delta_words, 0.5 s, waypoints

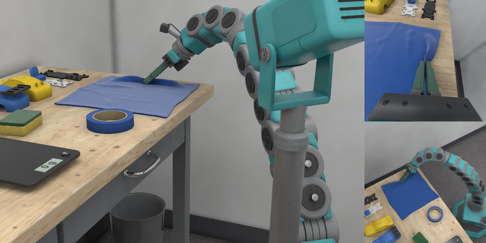R -101 408 1532, -69 68 24, 33 0 94, 4. Camera 1325, 0 33 94, 100 0 0

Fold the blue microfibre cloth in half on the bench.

R left 3 up 12 near 4 tipaway 4 tipright 2 close 4
